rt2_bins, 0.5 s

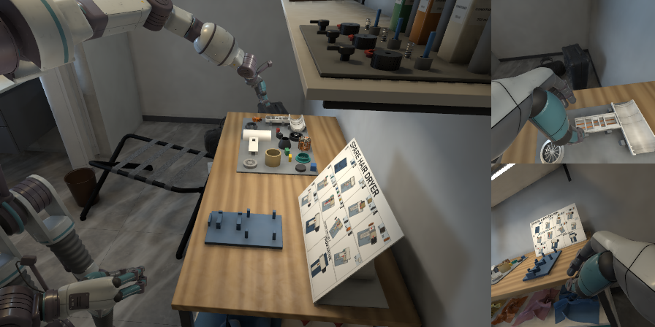R 383 4 67, 8 86 -50, 97 5 25, 6, tips 22 45 153, 30 71 155, 6 71 154. L 364 1066 132, 43 7 -90, 47 -87 16, 58, tips 22 -19 153, 30 -97 155, 6 -97 154. Base. Camera 817 -338 728, -31 77 -56, 92 38 2

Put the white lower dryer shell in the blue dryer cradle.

0 128 128 128 128 128 128 241 128 128 128 128 128 128 128 128 128 124 133 114 148 154 101 131 128 128 128 128 128 128 128 128 128 128 128 128
